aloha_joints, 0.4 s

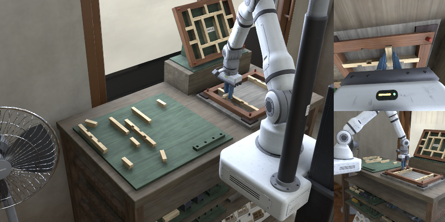R joints 27 40 109 -1 28 65, 561 -239 59, 0 -3 -100, 100 -2 0, 15. Torso joints 588. Camera -490 996 996, 65 -53 -54, -63 -78 1
[0.471, 0.704, 1.899, -0.021, 0.490, 1.136, 0.14, 0.588]

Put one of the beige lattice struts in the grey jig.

[0.457, 0.714, 1.913, -0.109, 0.448, 1.232, 0.00, 0.588]
